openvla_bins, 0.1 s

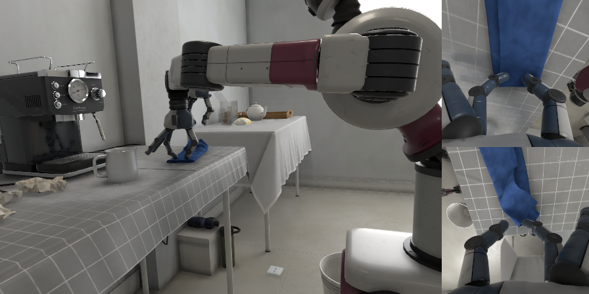R -85 -103 1197, -2 100 7, -92 -4 39, 22, tips 0 -21 145, 23 102 129, 0 19 147, -23 102 129. L -130 25 1010, 2 99 16, 98 0 -18, 21, tips 0 20 145, 23 -103 129, 0 -19 146, -23 -103 129. Camera 948, -5 -99 -16

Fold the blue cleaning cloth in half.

128 128 128 128 128 128 45 128 128 128 128 128 128 128 128 128 128 128 128 127 128 126 128 132 129 45 128 128 128 128 128 128 128 128 128 128 128 128
